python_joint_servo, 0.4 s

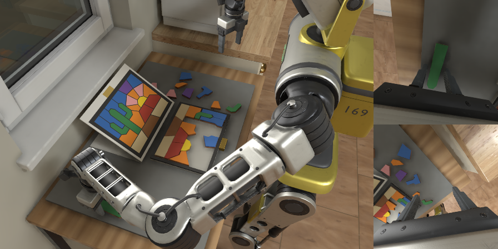R joints 63 87 -67 132 -93 88 -105, 300 -329 201, 0 0 -100, -50 -87 0, 81. L joints 55 49 -71 76 -110 77 20, 486 337 36, 0 0 -100, -9 -100 0, 40. Torso joints 474. Base. Camera 132 637 839, 22 -63 -75, -94 -33 0
right.servo_j([1.099, 1.523, -1.162, 2.310, -1.625, 1.538, -1.834])
right.gripper.move(0.081)
left.servo_j([0.968, 0.864, -1.236, 1.324, -1.912, 1.348, 0.342])
left.gripper.move(0.040)
torso.move(0.474)
base.move(0.000, 0.000, 0.000)

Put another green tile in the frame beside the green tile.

left.servo_j([0.961, 0.856, -1.239, 1.313, -1.916, 1.337, 0.340])
